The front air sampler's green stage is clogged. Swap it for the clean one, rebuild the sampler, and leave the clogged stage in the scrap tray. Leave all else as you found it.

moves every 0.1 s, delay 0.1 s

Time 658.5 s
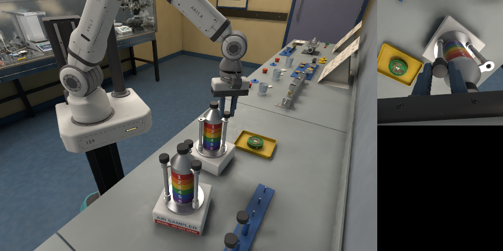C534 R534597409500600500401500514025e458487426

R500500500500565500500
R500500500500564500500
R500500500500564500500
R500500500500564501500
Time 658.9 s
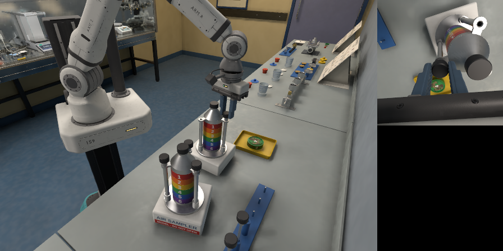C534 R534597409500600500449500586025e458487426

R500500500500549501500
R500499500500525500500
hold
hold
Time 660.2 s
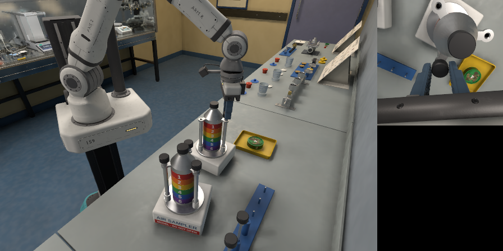C534 R534597408500600500502500600036e458487426

hold
hold
R500499500500494500500
R500496500500473500500
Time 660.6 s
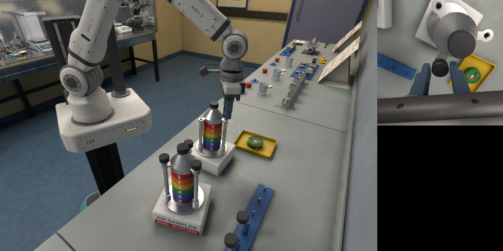C534 R534597408500600500502500600030e458487426

R500492500500450500500
R500491500500438500500
R499493500500436500500
R500496500500436500500
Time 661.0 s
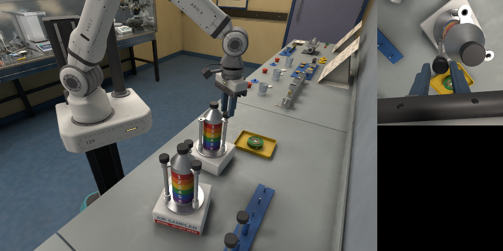C534 R534594408500600500438500579030e456486426

R500499500500436500500
R500500500501436500500
R499500500501436500500
R500500500500435500500
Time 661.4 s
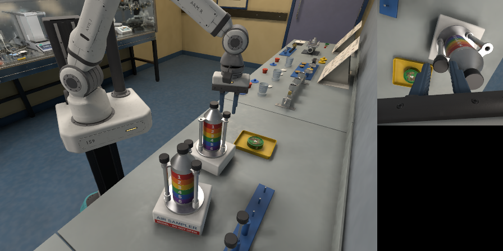C534 R534593408500600500400500501030e456486426

R500501500500435500500
R500503501500436500500
R500505500500436500500
R499508500500436500500
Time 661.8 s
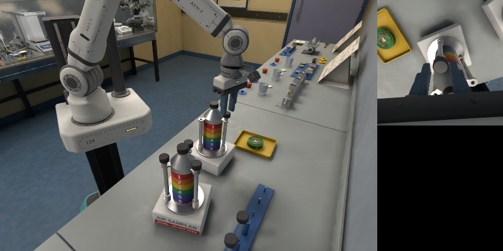C534 R534594408500600500437500423030e457487426

R500509500500441500500
R500506500500463500500
hold
R500499500500498500500
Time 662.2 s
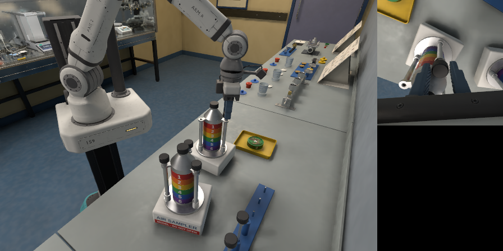C534 R534597408500600500498500400030e458487426

hold
R500500500500500500490
hold
hold
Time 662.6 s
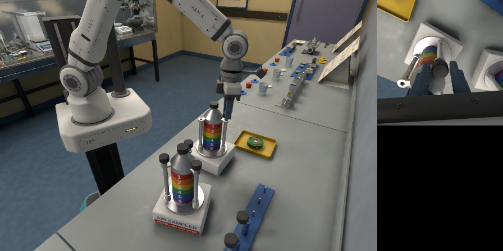C534 R534597408500600500499500400025e458487426

hold
hold
R500500500500514500492
R500500500500535500500
R500500500500550500500
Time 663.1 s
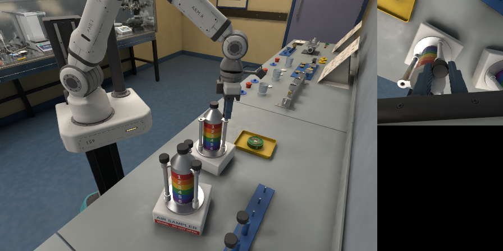C534 R534597408500600500486500401024e458487426

R500500500500555500500
R500500500500556500500
R500500500500557500500
R500500500500557500500
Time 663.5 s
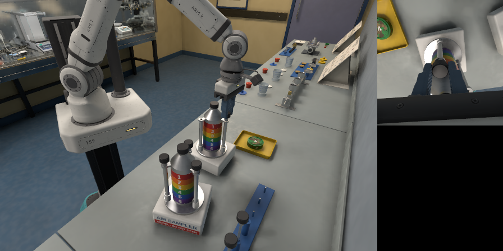C534 R534597408500600500421500438024e458487426

R500500500500556500500
R500500501500556500500
R500500501500556500500
R500500501500556500500
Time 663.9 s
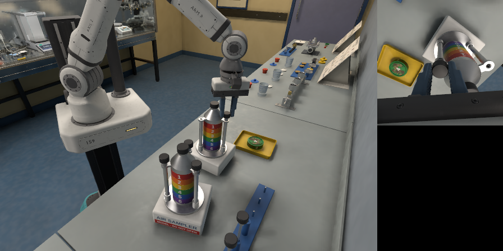C534 R534597408500600500401500512024e458487426

R501500501500556500500
R501500501500556501500
R501500500500556501500
R501500500500557500500
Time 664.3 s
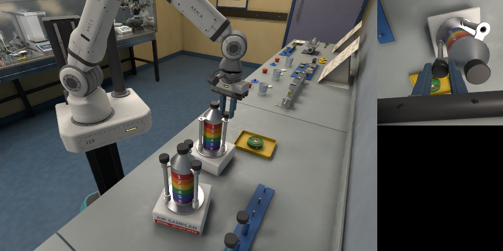C534 R533597408500600500438500579024e458487426

R501500500500557500500
R501500500500543500500
R501500500500521500500
hold
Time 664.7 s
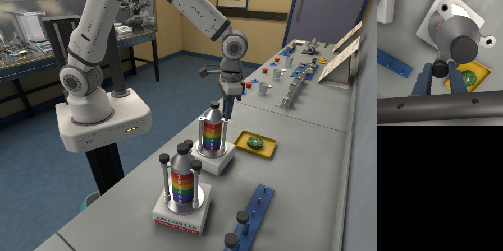C534 R533597408500600500500500600024e458487426

hold
R501500500500500500514
R501500500500500500505
hold
hold
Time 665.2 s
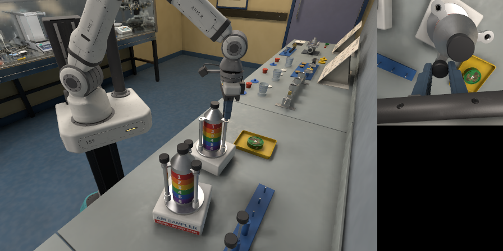C534 R534597408500600500502500600029e458487426

hold
R500493500
R500482500
R500468499500494500500
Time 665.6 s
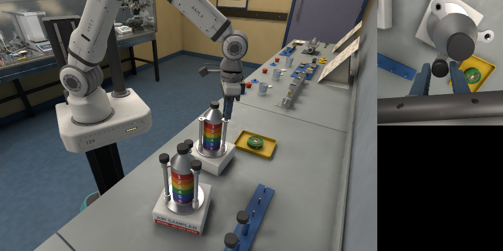C534 R534596408500600500502500600029e457487426

R499457499500486500500
R499452493500475500500
R500453485500464500500
R500464474500457500500
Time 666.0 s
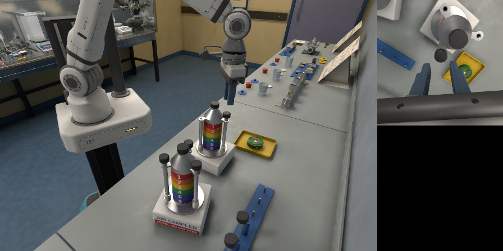C534 R533578407500600500478500597029e450483426

R500479464500455500500
R499494455500455500500
R498505449500455500500
R498513445500457500500
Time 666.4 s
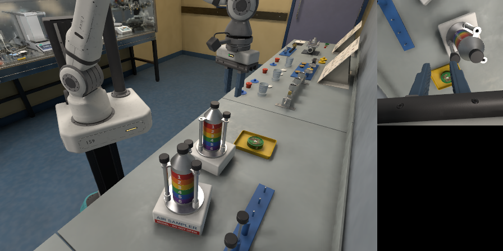C534 R533571391500600500425500566029e450484420

R498518443500459500500
R498521443500461500500
R498523443500462500500
R499524443499461500500
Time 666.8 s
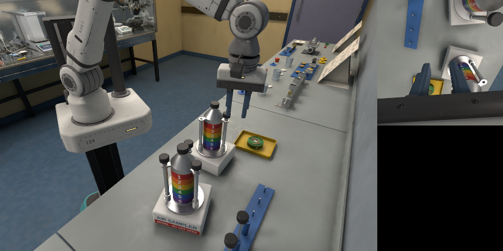C534 R532578369500600501401500515029e456490409

R499525444499459499500
R498524444499459499500
R498524444500460500500
R498525445500462500500
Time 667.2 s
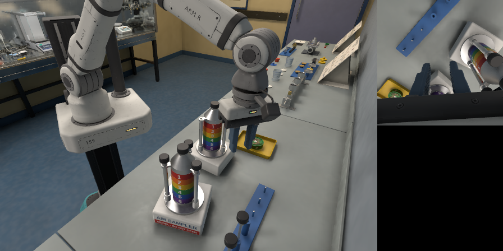C534 R531588346500600500408500460029e461500396

R499527447500464500500
R498527454499464499500
R499526465499463499500
R499522479499470499500
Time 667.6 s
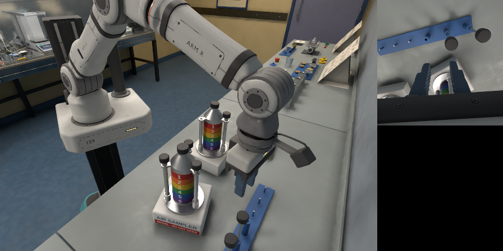C534 R530599325500600501440501420029e465512383

R500517491499481500500
R500510498499491500500
hold
hold
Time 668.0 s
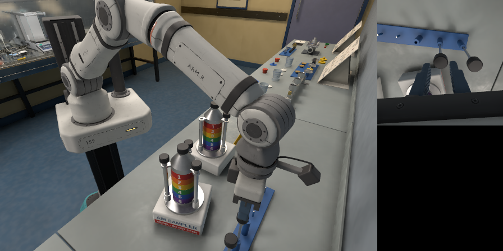C534 R530605322500600500461500408029e466515381

hold
R499507500500500499506
R499514500501500499500
R499517499
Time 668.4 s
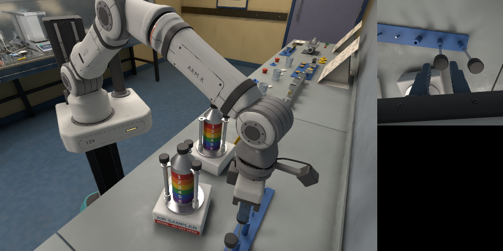C534 R530608322501600500461501408032e466516381

R500514499
R499509500
hold
hold
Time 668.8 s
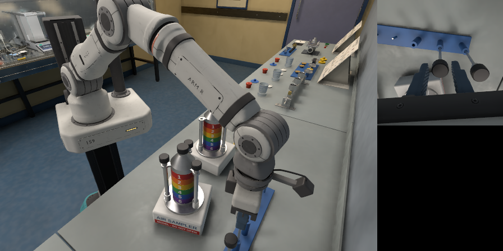C534 R530612321501600501461501408035e467518380

hold
hold
hold
R500499500500500500486
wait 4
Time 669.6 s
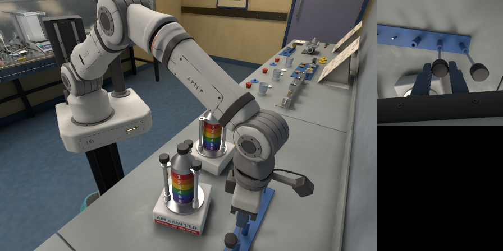C534 R530612321501600501461501408025e467517380

hold
R500494500500500500495
R500482500
R500468500
R499458500
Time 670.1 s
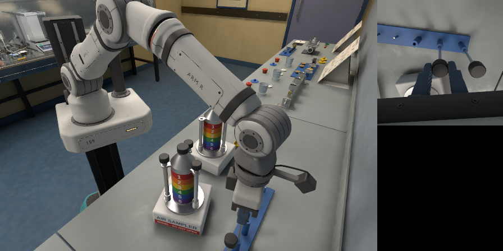C534 R530606321501600501461501408025e466515381

R500450500500492500500
R500444501500479500500
R500440506500466500500
R499439515499458500500
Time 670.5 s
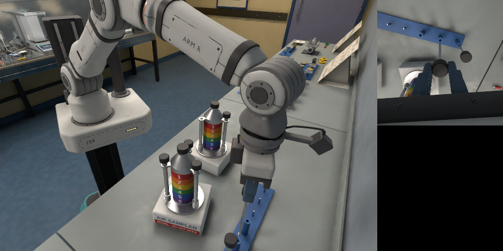C534 R530584322501600501486501401025e463509384

R498443528499454500500
R497451542500453499500
R497462553500455500500
R496471559500458500500
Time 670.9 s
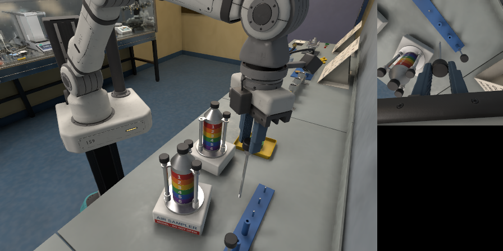C534 R529564337501600500548500412025e457497396

R496477562500459500500
R496480563500460500500
R496480563500460500500
R496480564500460500500
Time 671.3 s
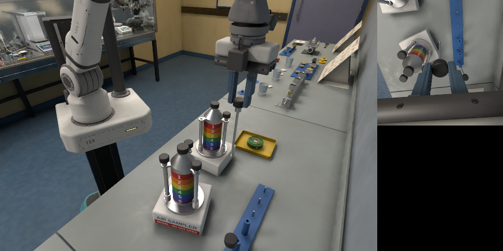C534 R528555362501600500588499452025e449486411

R496479564501460500500
R496480564501461500500
R497480563500461500500
R497480563500460500500
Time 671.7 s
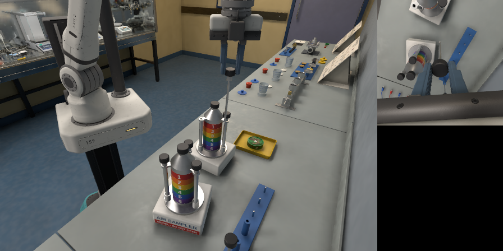C534 R527547388501600500600499506025e441479423

R496480564500460500500
R496481564501461500500
R496487562501459500500
R497498558501455500500
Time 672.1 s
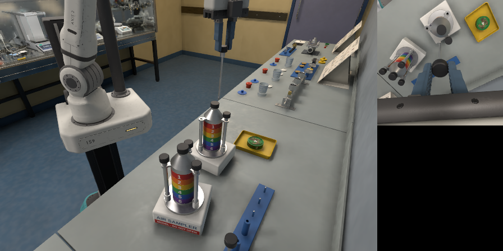C534 R525540414501600500581500559025e434476432

R498514546500454500500
R499529531500457500500
R499533516501467500500
R500528506501480500500
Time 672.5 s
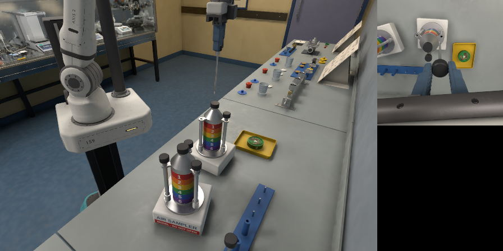C534 R525549428500600500535500594025e433476435

R500517501500491500500
hold
hold
R500499500500500500500
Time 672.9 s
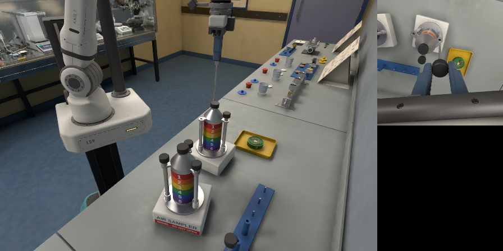C534 R525554428500600500527500596025e434476435

hold
R500501500
R500507500
R500514500
R500517500
R499516500
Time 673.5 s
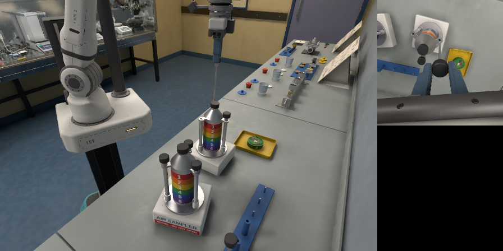C534 R525557428500600500527500596025e435476435

R499514500
R499513500
R500513500
R500511500
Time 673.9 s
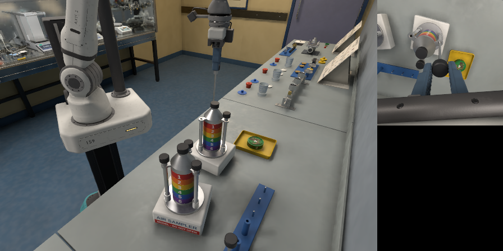C534 R524563428500600500527500596025e436477435

R500507500
hold
hold
hold
